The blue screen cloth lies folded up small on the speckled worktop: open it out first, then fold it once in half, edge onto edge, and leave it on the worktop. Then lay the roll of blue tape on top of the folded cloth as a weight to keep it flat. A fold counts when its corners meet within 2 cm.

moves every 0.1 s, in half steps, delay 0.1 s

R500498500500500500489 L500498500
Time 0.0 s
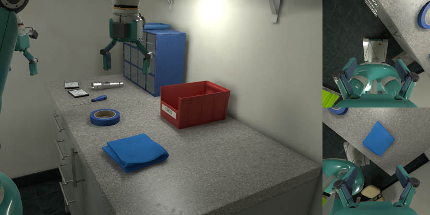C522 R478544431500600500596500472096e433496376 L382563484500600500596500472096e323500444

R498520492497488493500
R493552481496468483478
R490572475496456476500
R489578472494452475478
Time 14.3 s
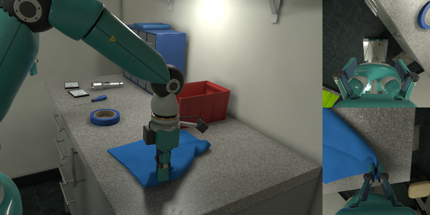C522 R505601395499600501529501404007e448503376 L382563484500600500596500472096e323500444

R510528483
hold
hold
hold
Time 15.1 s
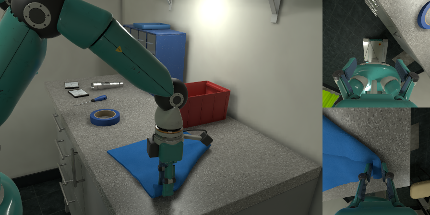C522 R506602392500600500526500403032e449504376 L383563484500600500596500472096e323500444

R507430504500496500500
R507436523500492500507
R508464556500484500500
R504490585500476500500
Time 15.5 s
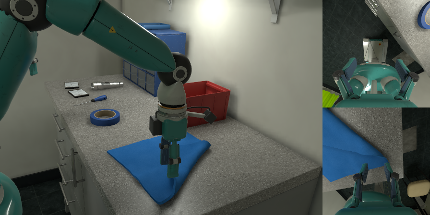C522 R508589398501600500533500405044e445502377 L382563484500600500596500472096e323500444

R502504600499472502500
R501506602502472501503
R502506600502474501500
R503504598500474500500
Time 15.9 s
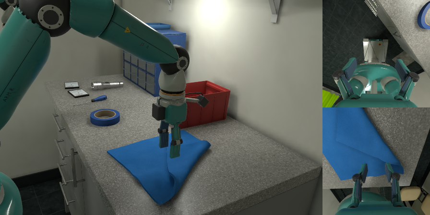C522 R508591420500600500551500414047e451506385 L382563484500600500596500472096e323500444

R502506600501474498500
R502506600503474499503
R503504598502474501500
R501504590502476501500
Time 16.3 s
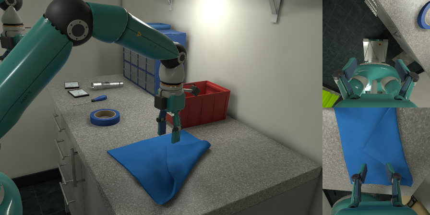C522 R509592442500600500567500426050e457512397 L382563484500600500596500472096e323500444

R500504557501484498500
R500500519
hold
hold
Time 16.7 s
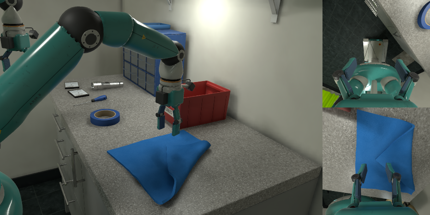C522 R509593449500600500572500431050e458515402 L382563484500600500596500472096e323500444

hold
hold
R509528489
R518558483
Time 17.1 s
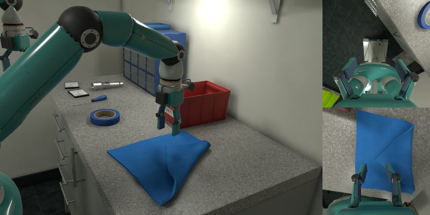C522 R510595448501600500572500431050e459516401 L382563484500600500596500472096e323500444

R514562485
R506546494500500500488
R502522497
R501504494500500500475
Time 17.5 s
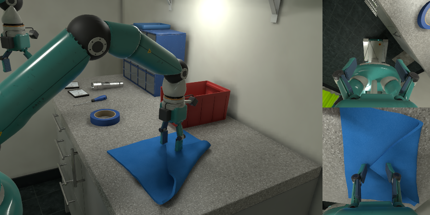C522 R512606447500600500572500431049e462519402 L382563484500600500596500472096e323500444

R505496491
R508496491500500500490
R509496489500500500490
R511496490500500500490
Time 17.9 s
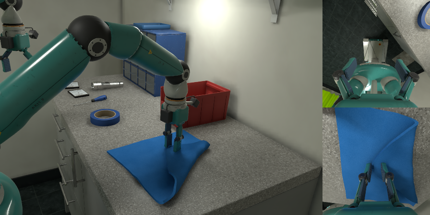C522 R513605445500600500572500431025e463519402 L382563484500600500596500472096e323500444

R511498490500500500490
R509500489500500500490
R508500491500500500493
R507498493500500500492
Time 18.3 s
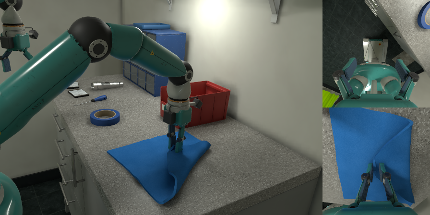C522 R516605443500600500572500431009e463520401 L382563484500600500596500472096e323500444

hold
R501498498500500500495
hold
R501496498
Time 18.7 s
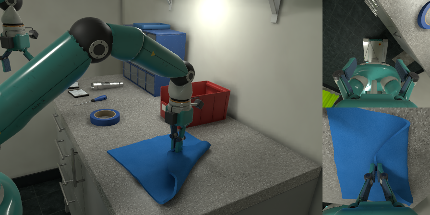C522 R516605442500600500572500431003e464520401 L382563484500600500596500472096e323500444

R502484497
R506468494
R507460493
R504462493
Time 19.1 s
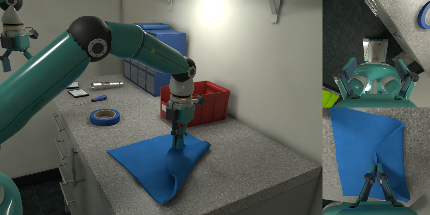C522 R517600441500600500572500431003e463519400 L382563484500600500596500472096e323500444

R503478495
hold
hold
hold
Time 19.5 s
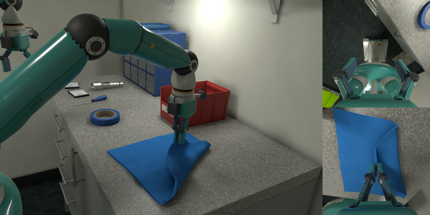C522 R518598441500600500572500431003e462518399 L382563484500600500596500472096e323500444

hold
R518472490502490497500
R541448479501480494500
R557446469499476490500
R563458463499474490500
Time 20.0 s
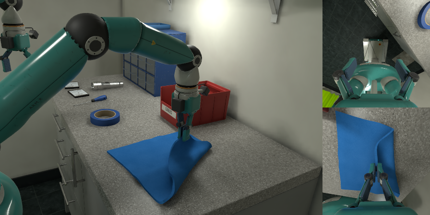C522 R523591438503600501578498438003e463519398 L382563484500600500596500472096e323500444

R568472462500472488500
R571486457498470487500
R571504457498470487500
R569520460500472488500
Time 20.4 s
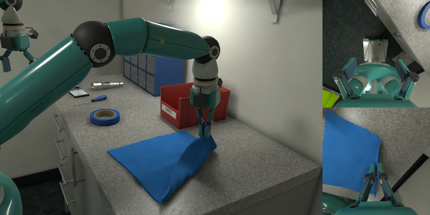C522 R538586429511599502589491456003e468524397 L382563484500600500596500472096e323500444

R559532466500476488500
R548538471499480490500
R537540478500484493500
R529542483500488496500
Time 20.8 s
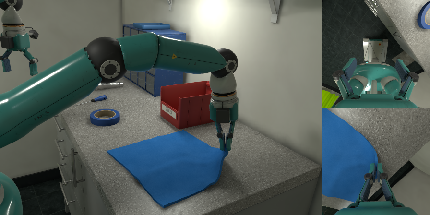C522 R550594422517598504595484472003e474532395 L382563484500600500596500472096e323500444

R524544484500490496500
R521542485500492496517
R512524491
hold
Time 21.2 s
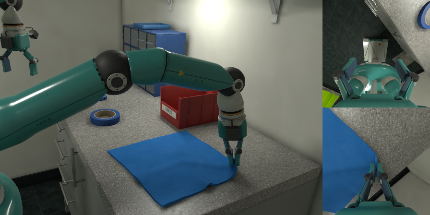C522 R555604419519598505596482479003e477536394 L382563484500600500596500472096e323500444

R500498500
hold
hold
R500492500500500500510
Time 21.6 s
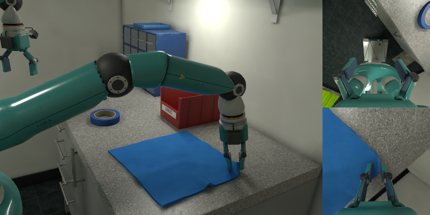C522 R556604419520598505596482479020e477536394 L382563484500600500596500472096e323500444

R504464498499500497500
R506436494501500494517
R501424494502500492500
R488430497500502496508
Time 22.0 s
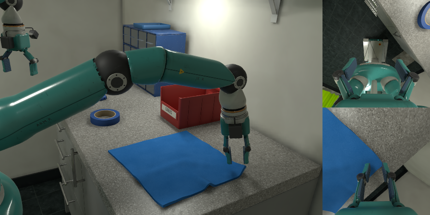C522 R557595419523597506595479478041e474532393 L382563484500600500596500472096e323500444

R454454509502508501500
R422480520500514507500
R404494526499516509500
R402500526499516509500
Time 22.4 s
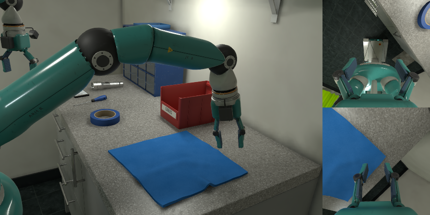C522 R545587422522598505594480472044e465519391 L382563484500600500596500472096e323500444

R403502525501516510500
R404502526501514510503
R402502526499514509500
R402502526499516509500
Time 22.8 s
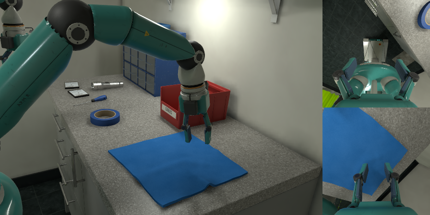C522 R523588427516599503591486461044e454508389 L382563484500600500596500472096e323500444

R403500525500516512500
R404502526500516512500
R403502527501516510500
R403502527501514510500
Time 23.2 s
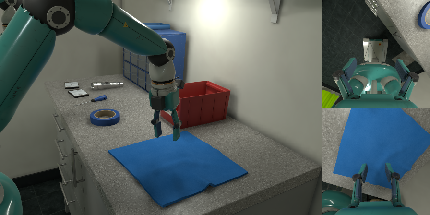C522 R502589433510599501586491450047e447503387 L382563484500600500596500472096e323500444

R403500527501514510500
R403502527501516510504
R403502527500516512500
R410502524501514510500
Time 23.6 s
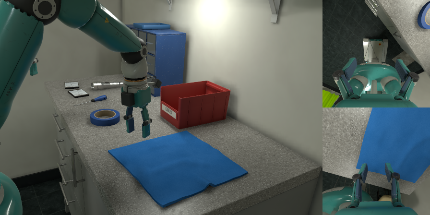C522 R481590439504600500580497440047e441500385 L382563484500600500596500472096e323500444

R444500515500508507500
R481498505
hold
R502498501
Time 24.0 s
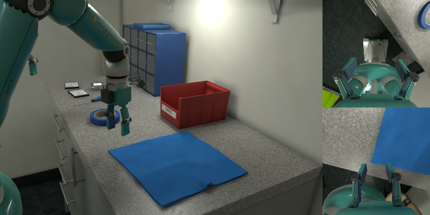C522 R471590441500600500577500436051e440499385 L382563484500600500596500472096e323500444

hold
hold
hold
R503528502500502500500
R507556504
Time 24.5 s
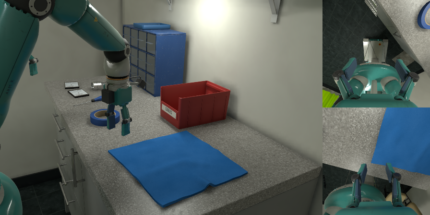C522 R471591442500600500577500436051e441500387 L382563484500600500596500472096e323500444

R505560503500502500500
R504550500
R501540498
R499532497500500500487
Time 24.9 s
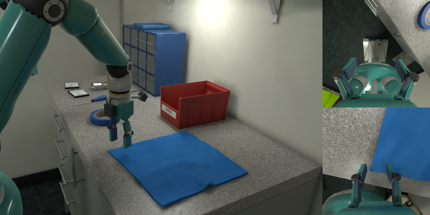C522 R472604442500600500576500435051e445503392 L382563484500600500596500472096e323500444

R501516498
R504502498501500498475
R506496494
R508496491500500500490
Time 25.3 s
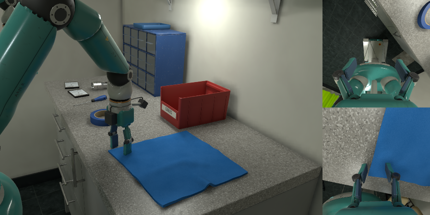C522 R473607442501600500576500435038e446503392 L382563484500600500596500472096e323500444

R511498490501500503490
R511498490502500501490
R512498488500500500490
R511500490500500500490
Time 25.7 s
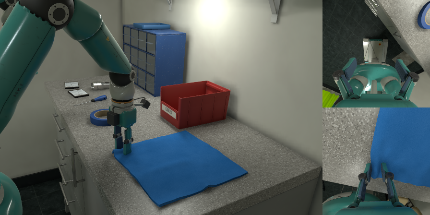C522 R475606440500600500576500435026e446503391 L382563484500600500596500472096e323500444

R510500492
R507500493500500500490
R503502495500500500492
R501500498500500500492
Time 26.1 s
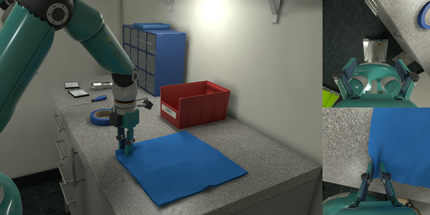C522 R477606438500600500576500435014e447503390 L382563484500600500596500472096e323500444

R498500499500500500495
R498494499
R498460499
R502426497
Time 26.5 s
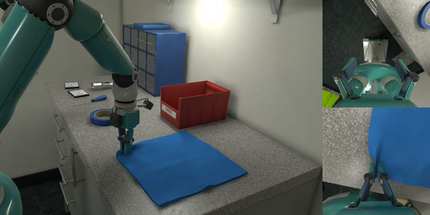C522 R477605438500600500576500435005e445502389 L382563484500600500596500472096e323500444

R516418474500508500500
R530432451499518502490
R543450435499524502500
R549462429500526500500
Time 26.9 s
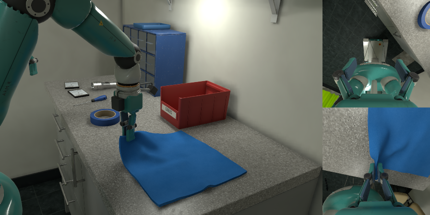C522 R482590431500600501570501429005e440499381 L382563484500600500596500472096e323500444

R549466424498528499500
R546468430498526499500
R527480456498516499500
R509492485
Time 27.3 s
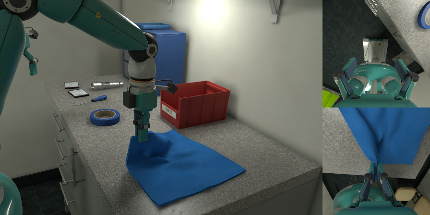C522 R492583416500600501556501417005e438498377 L382563484500600500596500472096e323500444

hold
hold
hold
hold
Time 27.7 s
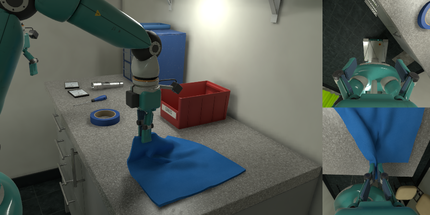C522 R492583416500600500555500417005e438498377 L382563484500600500596500472096e323500444

hold
R516510470500512500500
R535522439500522500500
R542528427500526500500
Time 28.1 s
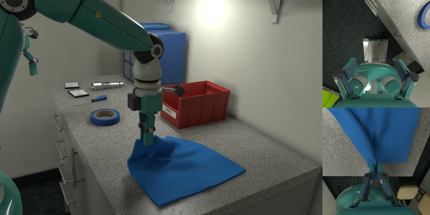C522 R496586409500600500548500412005e439498376 L382563484500600500596500472096e323500444

R540530431500528500500
R533532443498524499500
R527536453498518499500
R522540464498512499500
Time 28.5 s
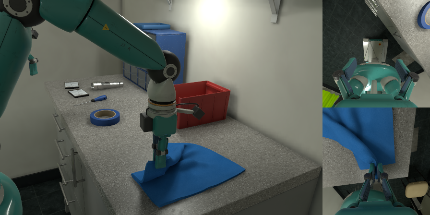C522 R503593397500600500532500405005e443501376 L382563484500600500596500472096e323500444

R518542471500510500500
R514544473500510500500
R512540477498508499515
R508524486
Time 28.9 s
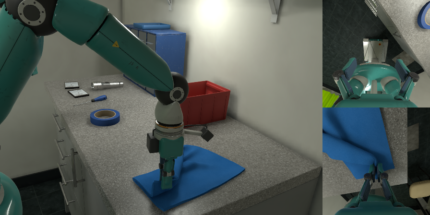C522 R507603391500600500526500403007e449504376 L382563484500600500596500472096e323500444

hold
R500498500501500498500
R498492499501500498512
R501466494
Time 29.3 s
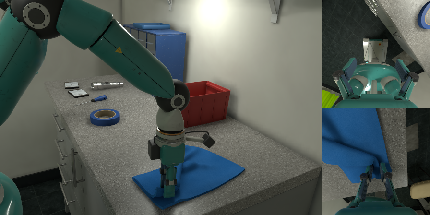C522 R507604390500600500525500403025e449504376 L382563484500600500596500472096e323500444

R507440493500500500518
R507430504500496500500
R506438525500490500507
R505464557500480500500
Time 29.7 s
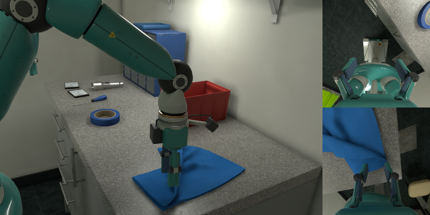C522 R508591392501600500529500404044e445502375 L382563484500600500596500472096e323500444

R501490585499472502500
R500504599499468502500
R500506599502468501503
R498506598503470499500
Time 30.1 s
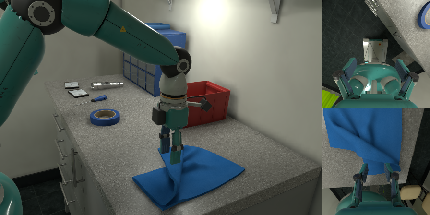C522 R509590412500600500550500413047e450504382 L382563484500600500596500472096e323500444

R497506597501470498500
R498506598500470500500
R500504599502470501503
R500504596502470501500
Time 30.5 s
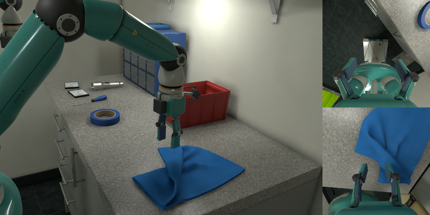C522 R508592434500600499568500427050e455509392 L382563484500600500596500472096e323500444

R499504589501472498500
R499502556501482498500
R498500518
hold
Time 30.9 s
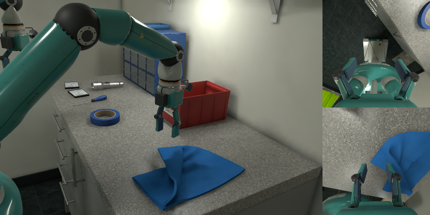C522 R508593446500600499577499437050e457514400 L382563485500600500596500472096e323500444

hold
hold
hold
R491522495500486500500
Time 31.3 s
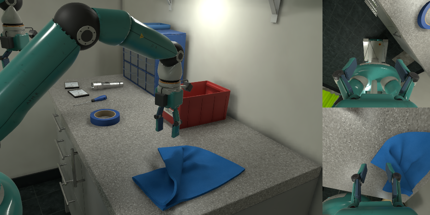C522 R508593446500600500577500437050e457513399 L382563484500600500596500472096e323500444

R485546491500474500500
R487550490500478500500
R493540493500490500500
R495534497500496500500
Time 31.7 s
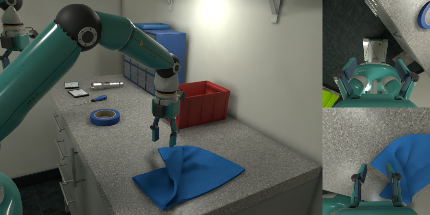C522 R506603445500600500585500448050e458514399 L382563484500600500596500472096e323500444

R498528499500498500488
R501516498
R505502496502500501475
R508496495
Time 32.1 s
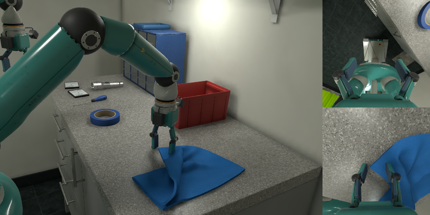C522 R506607444500600500586500449041e460516400 L382563484500600500596500472096e323500444

R509498494500500500490
R511498493500502500490
R512498491500502500490
R514500490500500500490
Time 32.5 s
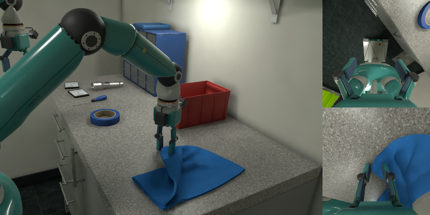C522 R508606443500600500586500448027e460516399 L382563484500600500596500472096e323500444

R512500491500500500490
R509500494500500500492
R509500494500500500492
R505500496500500500491
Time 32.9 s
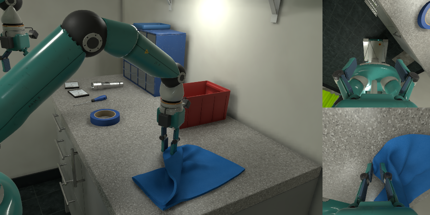C522 R511607441501600500586500449011e461517399 L382563484500600500596500472096e323500444

R501500498499500502495
R498500499499500502495
R501494498500500500495
R508466495501498498500
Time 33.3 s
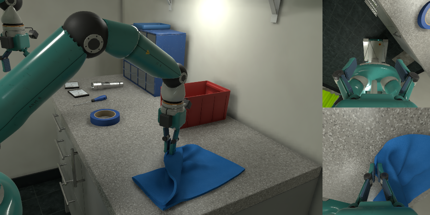C522 R511606441500600500586500449005e461517399 L382563484500600500596500472096e323500444

R517434492501496498500
R529422487502496497500
R541430483500494496500
R554444477500490493500
